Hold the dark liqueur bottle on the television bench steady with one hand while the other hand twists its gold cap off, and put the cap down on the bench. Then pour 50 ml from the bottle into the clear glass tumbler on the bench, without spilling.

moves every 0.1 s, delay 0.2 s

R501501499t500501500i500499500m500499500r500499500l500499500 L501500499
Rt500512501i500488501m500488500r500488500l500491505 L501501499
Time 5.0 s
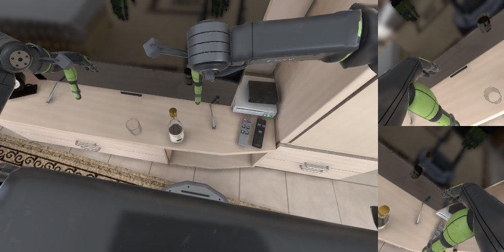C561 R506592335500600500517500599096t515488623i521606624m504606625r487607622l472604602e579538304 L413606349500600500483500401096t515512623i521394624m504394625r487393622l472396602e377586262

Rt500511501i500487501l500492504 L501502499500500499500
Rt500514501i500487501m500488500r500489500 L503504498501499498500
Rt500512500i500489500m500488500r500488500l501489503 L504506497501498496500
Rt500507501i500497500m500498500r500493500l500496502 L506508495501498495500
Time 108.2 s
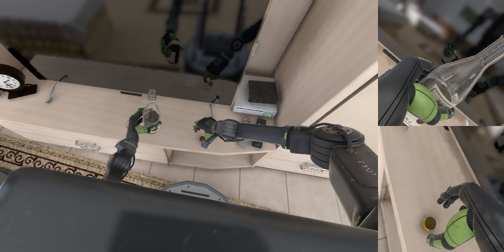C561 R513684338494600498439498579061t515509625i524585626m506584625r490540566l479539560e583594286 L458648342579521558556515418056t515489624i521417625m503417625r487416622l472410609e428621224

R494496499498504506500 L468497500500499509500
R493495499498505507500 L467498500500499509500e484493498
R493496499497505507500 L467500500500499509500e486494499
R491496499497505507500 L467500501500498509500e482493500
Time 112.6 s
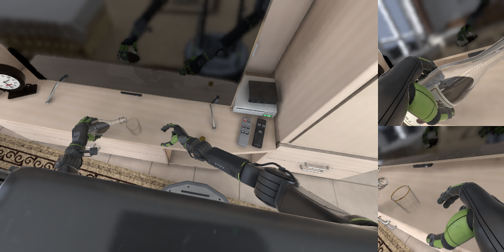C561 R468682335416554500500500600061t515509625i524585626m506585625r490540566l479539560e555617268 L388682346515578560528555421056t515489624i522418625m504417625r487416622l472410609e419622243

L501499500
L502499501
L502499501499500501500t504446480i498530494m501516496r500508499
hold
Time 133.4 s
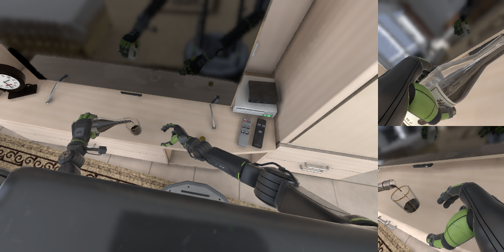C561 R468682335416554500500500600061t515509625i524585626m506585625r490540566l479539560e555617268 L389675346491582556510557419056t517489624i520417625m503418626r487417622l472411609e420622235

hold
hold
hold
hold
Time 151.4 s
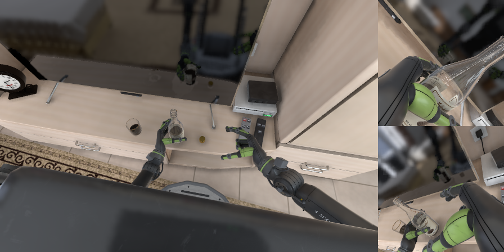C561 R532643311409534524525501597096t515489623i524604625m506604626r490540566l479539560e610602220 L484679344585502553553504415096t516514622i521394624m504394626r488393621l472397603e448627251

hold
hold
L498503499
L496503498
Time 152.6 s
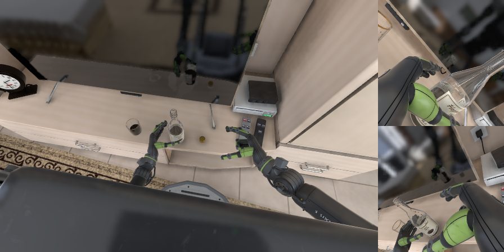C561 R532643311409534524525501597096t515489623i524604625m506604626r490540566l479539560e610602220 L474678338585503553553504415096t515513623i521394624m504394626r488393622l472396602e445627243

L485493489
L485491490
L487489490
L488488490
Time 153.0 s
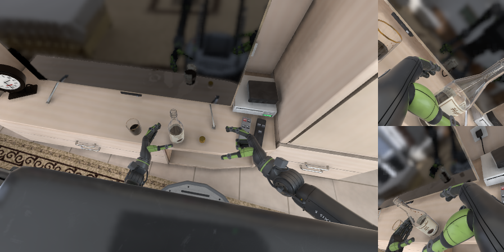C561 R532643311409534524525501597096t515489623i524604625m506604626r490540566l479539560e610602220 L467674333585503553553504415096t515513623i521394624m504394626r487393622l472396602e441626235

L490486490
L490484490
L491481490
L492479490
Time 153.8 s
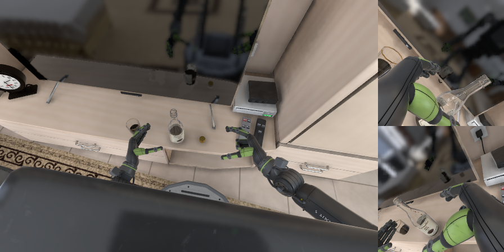C561 R532643312409534524525501597096t515489623i524604625m506604626r490540566l479539560e610602220 L460657324585503553553504415096t515513623i521394624m504394626r487393622l472396602e435620216

L499490496
L499494498
hold
hold
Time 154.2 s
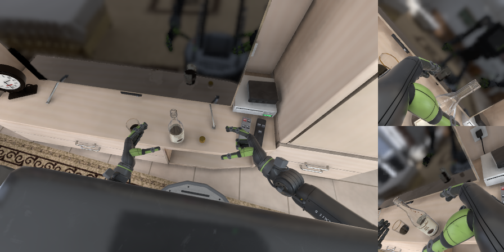C561 R532643312409534524525501597096t515489623i524604625m506604626r490540566l479539560e610602221 L459652322585503553553504415096t515513623i521394624m504394626r487393622l472396602e432617212

L500502500
hold
hold
hold
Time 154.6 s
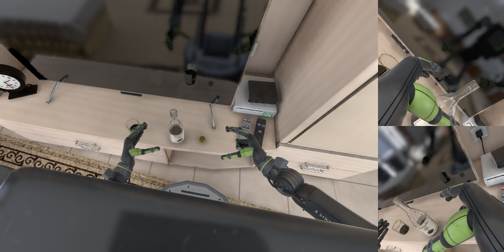C561 R532643312409534524525501597096t515489623i524604625m506604626r490540566l479539560e610602221 L459652321585502553553504415096t515513623i521394624m504394626r487393622l472396602e432617212

hold
hold
hold
hold
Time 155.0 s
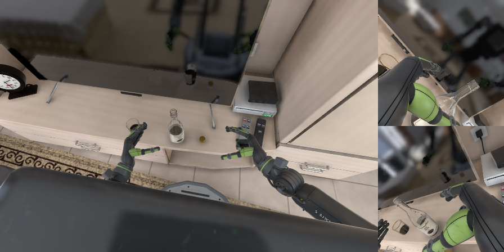C561 R532643312409534524525501597096t515489623i524604625m506604626r490540566l479539560e610602221 L459652321585502553553504415096t515513623i521394624m504394626r487393622l472396602e432617212

hold
hold
hold
hold
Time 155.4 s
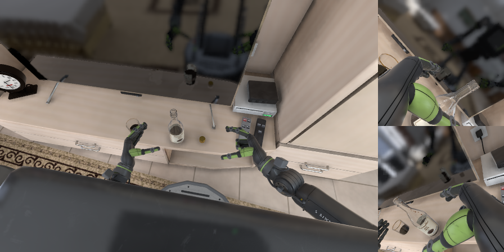C561 R532643312409534524525501597096t515489623i524604625m506604626r490540566l479539560e610602221 L459652321585502553553504415096t515513623i521394624m504394626r487393622l472396602e432617212

hold
hold
hold
hold
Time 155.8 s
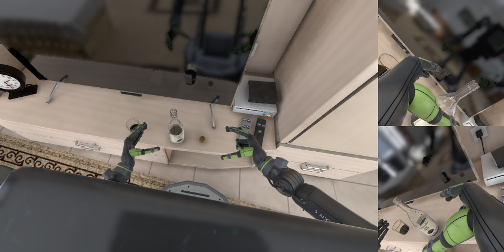C561 R532643312409534524525501597096t515489623i524604625m506604626r490540566l479539560e610602221 L459652321585502553553504415096t515513623i521394624m504394626r487393622l472396602e432617212

done
